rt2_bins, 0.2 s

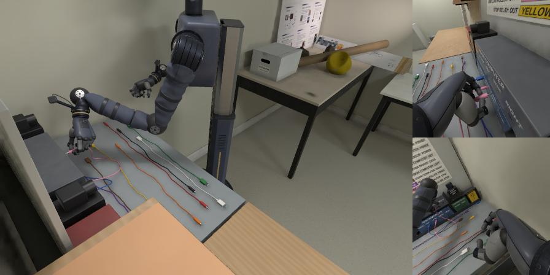R 319 -84 161, 0 87 -50, 100 1 0, 13, tips 17 27 107, 17 67 108, 6 43 74, -10 40 66, -21 39 59. L 494 367 153, 37 35 -86, 69 -73 0, 1, tips 18 -34 107, 18 -56 108, 7 -44 66, -10 -42 59, -21 -41 53. Base. Camera 58 1108 786, -7 -80 -59, -100 4 6

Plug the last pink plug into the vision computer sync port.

0 128 128 128 128 128 128 220 128 128 128 128 128 128 128 128 128 128 128 128 128 128 128 129 129 128 123 132 128 254 128 128 128 128 128 128 128 128 128 128 128 128 128 128 128 128 128 128
